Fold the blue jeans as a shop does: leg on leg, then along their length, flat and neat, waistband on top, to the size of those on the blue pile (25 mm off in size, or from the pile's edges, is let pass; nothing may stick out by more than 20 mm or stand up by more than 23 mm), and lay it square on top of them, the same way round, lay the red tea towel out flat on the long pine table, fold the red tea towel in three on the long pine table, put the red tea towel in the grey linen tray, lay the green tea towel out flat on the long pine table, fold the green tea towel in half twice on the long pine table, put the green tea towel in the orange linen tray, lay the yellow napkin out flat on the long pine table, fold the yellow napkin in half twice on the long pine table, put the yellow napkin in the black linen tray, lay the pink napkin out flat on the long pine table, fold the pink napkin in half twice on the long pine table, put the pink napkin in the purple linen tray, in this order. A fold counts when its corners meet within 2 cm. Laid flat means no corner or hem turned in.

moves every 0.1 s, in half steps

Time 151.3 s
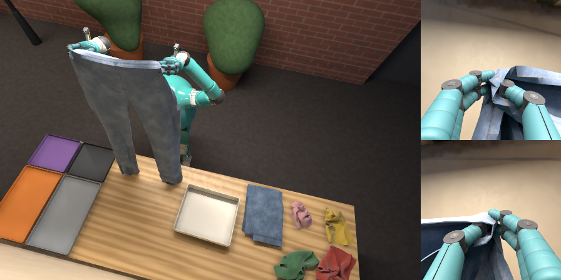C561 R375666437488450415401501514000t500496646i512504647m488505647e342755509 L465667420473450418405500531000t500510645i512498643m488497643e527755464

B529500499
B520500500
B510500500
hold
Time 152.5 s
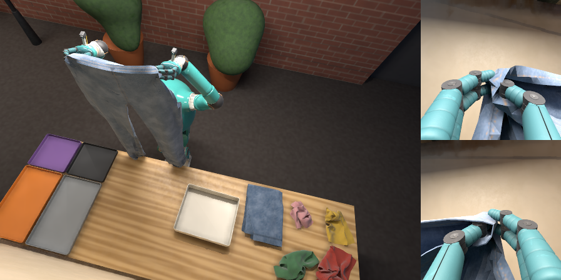C561 R374665432487449415401501514000t500496646i512504647m488505647e340754500 L463666415473449418405500531000t500510645i512498643m488497643e524755455

hold
hold
hold
E500514
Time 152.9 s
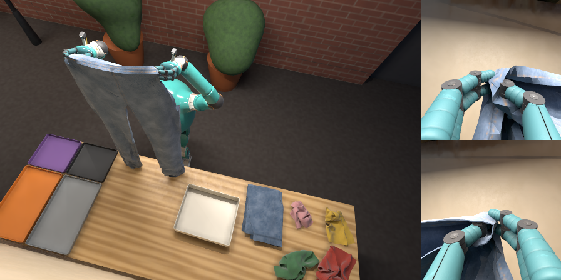C561 R374665431487449415401501514000t500496646i512504647m488505647e340755500 L463666414473449418405500531000t500510645i512498643m488497643e524755455

E500539
E500565
E500576
R498500500 E500563
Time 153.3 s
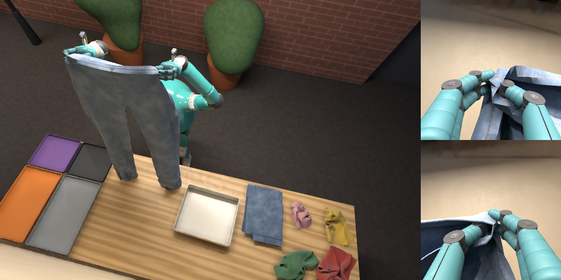C561 R374665431487449415401501514000t500496646i512504647m488505647e340755500 L463666414473449418405500531000t500510645i512498643m488497643e524755455

hold
hold
hold
hold
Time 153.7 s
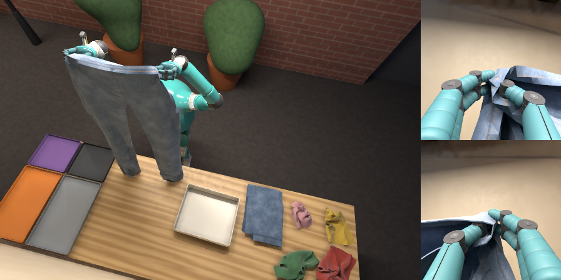C561 R374665431487449415401501514000t500496646i512504647m488505647e340755500 L463666415473449418405500531000t500510645i512498643m488497643e524755455

hold
hold
hold
hold
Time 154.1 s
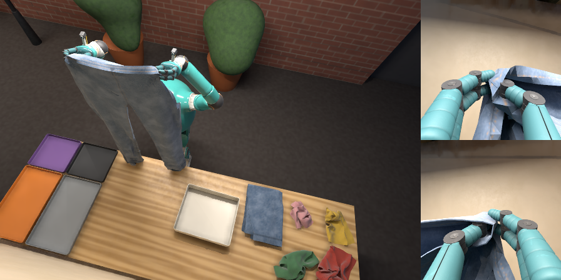C561 R374665431487449415401501514000t500496646i512504647m488505647e340755500 L463666415473449418405500531000t500510645i512498643m488497643e524755455

hold
hold
hold
hold
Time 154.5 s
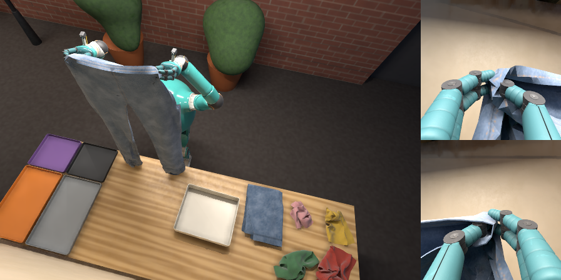C561 R374665431487449415401501514000t500496646i512504647m488505647e340755500 L463666415473449418405500531000t500510645i512498643m488497643e524755455

hold
hold
hold
hold
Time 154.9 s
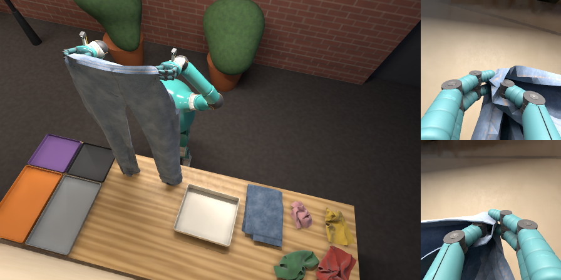C561 R374665431487449415401501514000t500496646i512504647m488505647e340755500 L463666415473449418405500531000t500510645i512498643m488497643e524755455

hold
hold
hold
hold
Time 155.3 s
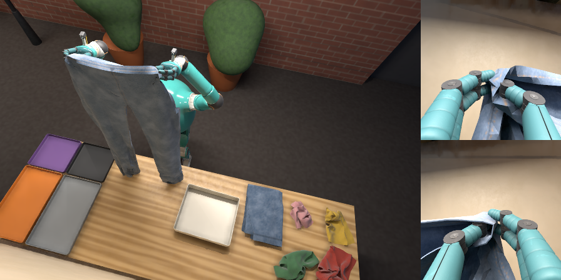C561 R374665431487449415401501514000t500496646i512504647m488505647e340755500 L463666415473449418405500531000t500510645i512498643m488497643e524755455

hold
hold
hold
hold
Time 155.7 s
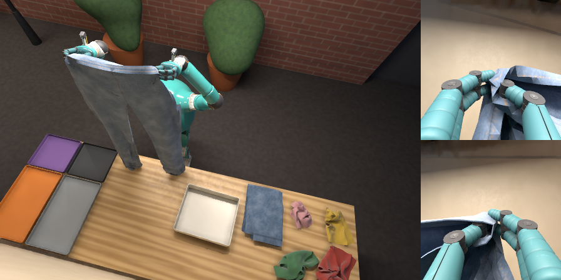C561 R374665431487449415401501514000t500496646i512504647m488505647e340755500 L463666415473449418405500531000t500510645i512498643m488497643e524755455

hold
hold
hold
hold
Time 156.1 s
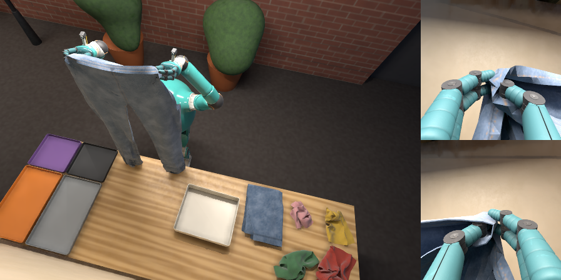C561 R374665431487449415401501514000t500496646i512504647m488505647e340755500 L463666415473449418405500531000t500510645i512498643m488497643e524755455

hold
hold
hold
hold
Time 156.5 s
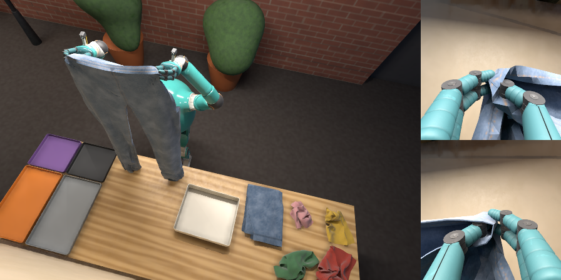C561 R374665431487449415401501514000t500496646i512504647m488505647e340755500 L463666415473449418405500531000t500510645i512498643m488497643e524755455

hold
hold
hold
hold
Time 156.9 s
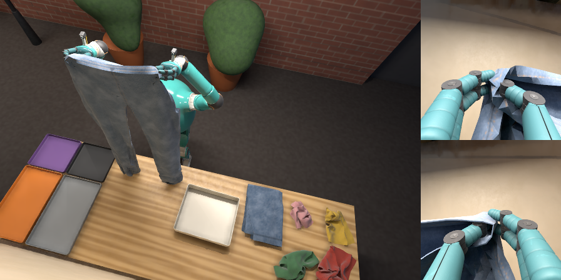C561 R374665431487449415401501514000t500496646i512504647m488505647e340755500 L463666415473449418405500531000t500510645i512498643m488497643e524755455

hold
hold
hold
hold
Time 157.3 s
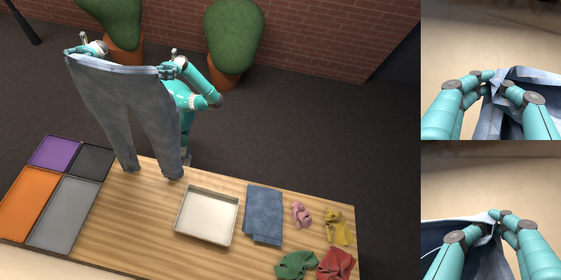C561 R374665431487449415401501514000t500496646i512504647m488505647e340755500 L463666415473449418405500531000t500510645i512498643m488497643e524755455

hold
hold
hold
hold
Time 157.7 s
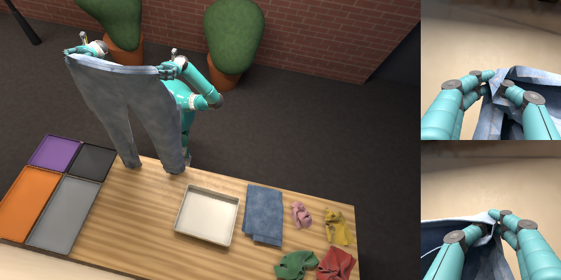C561 R374665431487449415401501514000t500496646i512504647m488505647e340755500 L463666415473449418405500531000t500510645i512498643m488497643e524755455

hold
hold
hold
hold
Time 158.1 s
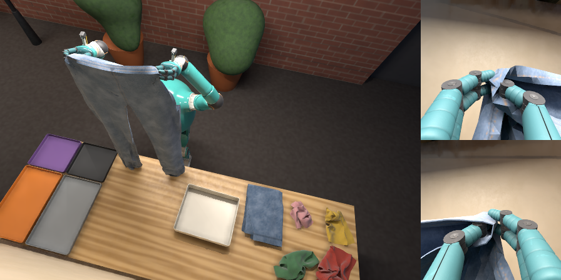C561 R374665431487449415401501514000t500496646i512504647m488505647e340755500 L463666415473449418405500531000t500510645i512498643m488497643e524755455

hold
hold
hold
hold
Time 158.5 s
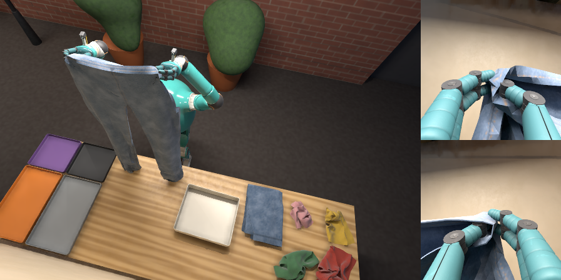C561 R374665431487449415401501514000t500496646i512504647m488505647e340755500 L463666415473449418405500531000t500510645i512498643m488497643e524755455

hold
hold
hold
hold
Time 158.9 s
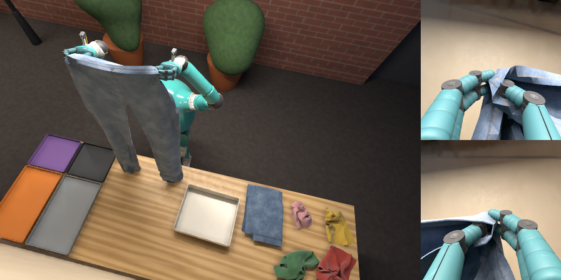C561 R374665431487449415401501514000t500496646i512504647m488505647e340755500 L463666415473449418405500531000t500510645i512498643m488497643e524755455

hold
hold
hold
hold
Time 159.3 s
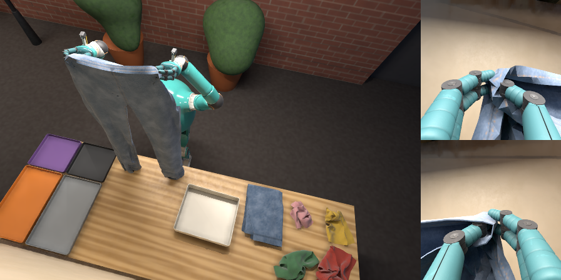C561 R374665431487449415401501514000t500496646i512504647m488505647e340755500 L463666415473449418405500531000t500510645i512498643m488497643e524755455

hold
hold
hold
hold
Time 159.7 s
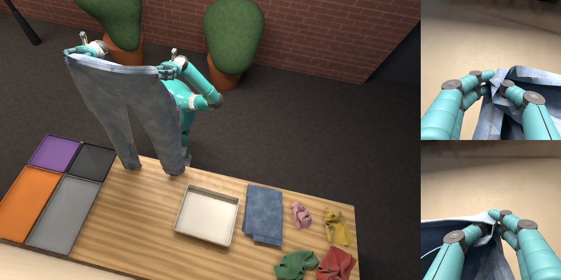C561 R374665431487449415401501514000t500496646i512504647m488505647e340755500 L463666415473449418405500531000t500510645i512498643m488497643e524755455

hold
hold
hold
hold
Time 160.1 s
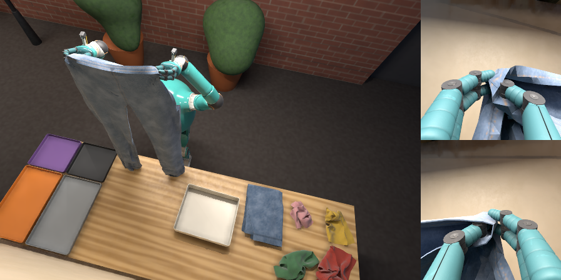C561 R374665431487449415401501514000t500496646i512504647m488505647e340755500 L463666415473449418405500531000t500510645i512498643m488497643e524755455

hold
hold
hold
hold
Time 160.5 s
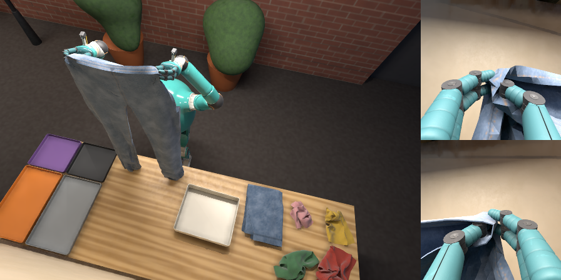C561 R374665431487449415401501514000t500496646i512504647m488505647e340755500 L463666415473449418405500531000t500510645i512498643m488497643e524755455

hold
hold
hold
hold
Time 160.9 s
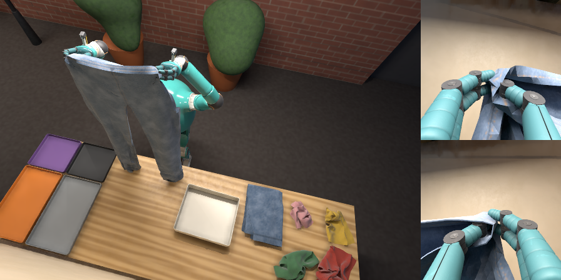C561 R374665431487449415401501514000t500496646i512504647m488505647e340755500 L463666415473449418405500531000t500510645i512498643m488497643e524755455

hold
hold
hold
hold
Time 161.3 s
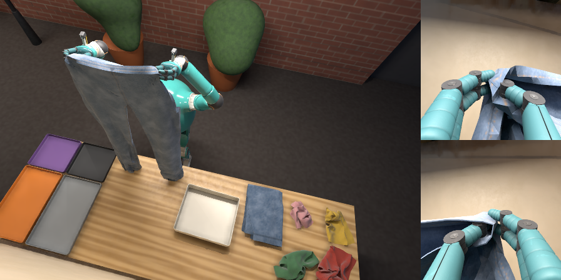C561 R374665431487449415401501514000t500496646i512504647m488505647e340755500 L463666415473449418405500531000t500510645i512498643m488497643e524755455

hold
hold
R496508499502500500500 L499506494502500500500
R495516495504500499500 L495514489504500499500
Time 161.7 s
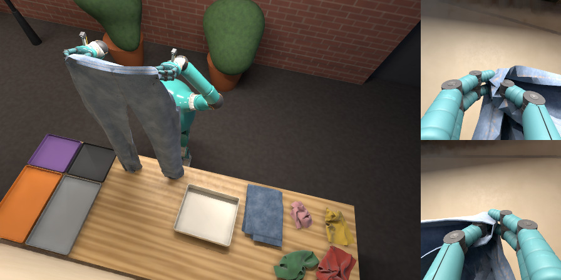C561 R374666431487450414401501514000t500496646i512504647m488505647e340755500 L463667414473450418405500531000t500510645i512498643m488497643e524755455

R492526492506500500500 L489524482506500499500
R489536488508500500500 L487532474508500498500
R488544484510500500500 L485540465511500495500
R489548480512500499500 L486542458511500495500
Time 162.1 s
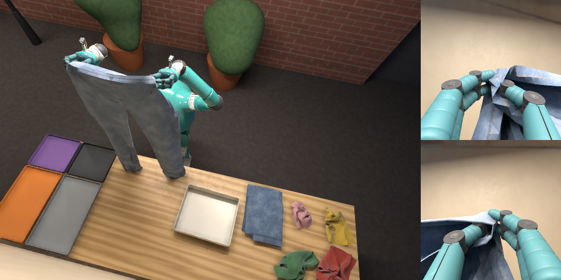C561 R372674428487456411401500514000t500496646i512504647m488505647e336757501 L460674408472456415405500531000t500510645i512498643m488497643e524757452

R489548472512500497500 L489544455511500495500
R488544468512500497500 L491544455510500498500
R488544460512500499500 L492542452510500498500
R488542453510500500500 L490540451510500498500
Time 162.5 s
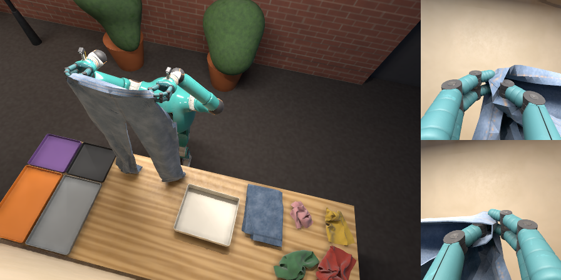C561 R370684421487464408401500514000t500496646i512504647m488505647e333760499 L458684398471463412405500531000t500510645i512498643m488497643e525760449

R487542448510500498500 L492540451510500498500i500512494
R487540446510500498500 L492542452510500498500
R486542444510500498500 L490542453509500496500
R488542445510500498500 L488544453509500496500
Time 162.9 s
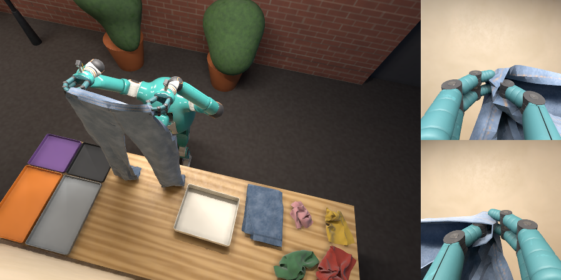C561 R367693409487471405401500514000t500496646i512504647m488505647e332763495 L455693388470470409405500532000t500510645i512498643m488497643e525763445

R487544450510500500500 L488544451510500498500
R487544454510500500500e496510491 L490542451510500498500
R487544456508500498500e496510491 L492544451510500498500
R487542456508500498500 L494546450508500498500
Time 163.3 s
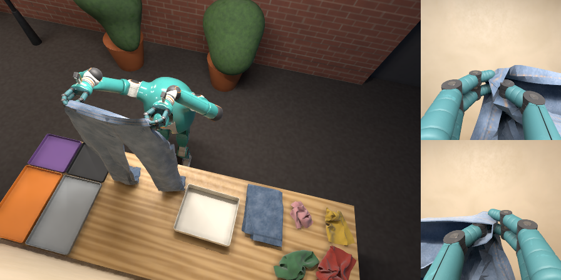C561 R365702399486477404401500514000t500496646i512504647m488505647e332766493 L453702378469477408405500532000t500510645i512498643m488497643e524766442

R486546450510500498500 L492548444508498498500
R484544450508500498500 L493544446508498498500
R484544452508500498500 L490546453510500498500
R487544454508500500500 L487546458509500496500
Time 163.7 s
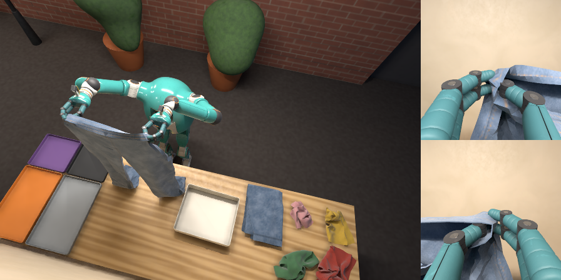C561 R362712388486483402401500514000t500496646i512504647m488504646e331769489 L451712367469484406405500531000t500510645i512498643m488497643e523770438

R489544455508500500500 L487544458507500496500
R489546455508500498500 L488544460508500498500
R490544459508500498500 L493542463508500498500
R490538467506500499500 L496536468506500499500e502510493
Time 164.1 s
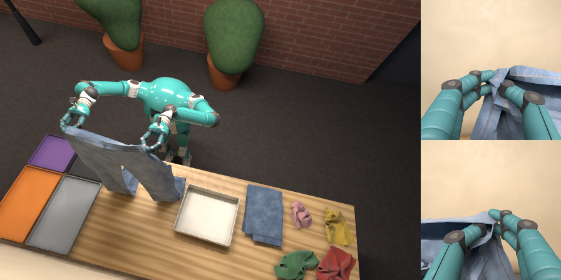C561 R360721379486489402401500514000t500496646i512504647m488504646e332772485 L448721359469490406405500531000t500510645i512498643m488497643e521773435

R492526477504500499500e500506494 L498528476504500499500e501506496
R494518485504500499500 L498520484
R499500496 L501502496
R497510497 L501508496502500500500
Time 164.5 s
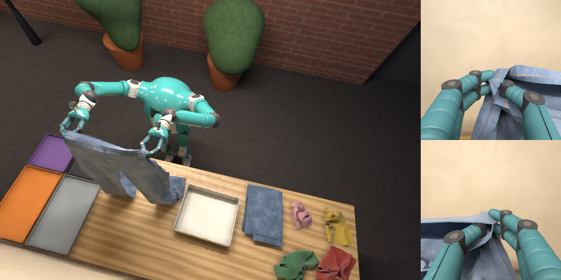C561 R359725376486491401401500514000t500496646i512504647m488504646e332773484 L448725356469491405405500531000t500510645i512498643m488497643e521774435

hold
hold
hold
hold
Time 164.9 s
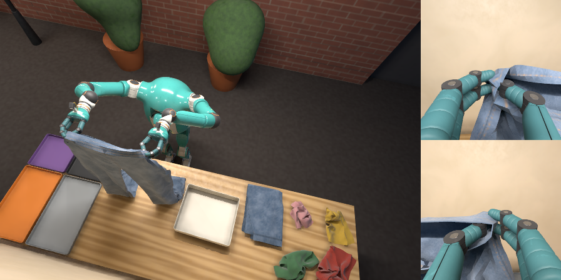C561 R359725376486491401401500514000t500496646i512504647m488504646e332773484 L448725355469491405405500531000t500510645i512498643m488497643e521775435

hold
hold
hold
R499498504 L501498504
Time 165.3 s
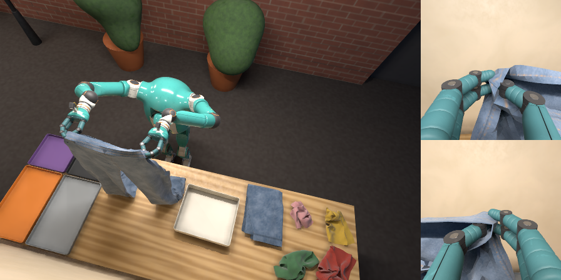C561 R359725376486491401401500514000t500496646i512504647m488504646e332773484 L448725355469491405405500531000t500510645i512498643m488497643e521775435

R500498508 L502498508 B502500500
R501498512 L505498511 B504500500
R501500512 L504500509 B506500500
R503500512 L505502511 B507500500
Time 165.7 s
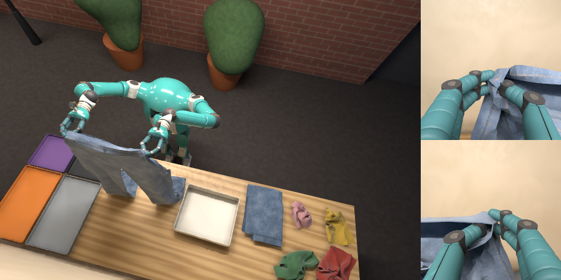C561 R359725377486491401401500514000t500496646i512504647m488504646e331773483 L448725356469491405405500532000t500510645i512498643m488497643e522774434

R504500516 L506500515 B509500501
R503498522 L507498521 B510499501
R504498524 L508498523 B511499500
R504500526 L506500523 B512500500
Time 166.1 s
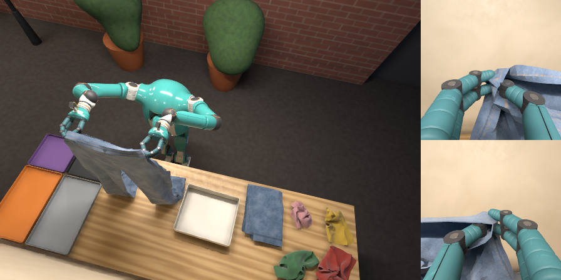C561 R359725377486491401401500514000t500496646i512504647m488504646e328773481 L448725356469491405405500531000t500510645i512498643m488497643e523774431

R505500528 L507500527 B513500500
R507500527500502500500 L511500528 B514499501
R507500529 L509498529 B515499501
R506500532 L508498531 B516500501
